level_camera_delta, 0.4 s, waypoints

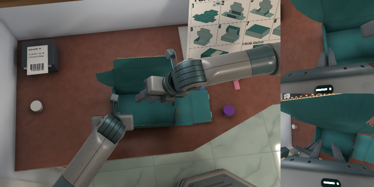R 18 949 310, -44 90 4, 90 43 8, 40. L -89 1052 279, -3 91 40, 100 0 6, 9. Base. Camera 1072, 0 94 33, 100 0 0

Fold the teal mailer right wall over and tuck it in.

R646505502501502459536 L499501500500500500491 B500500500
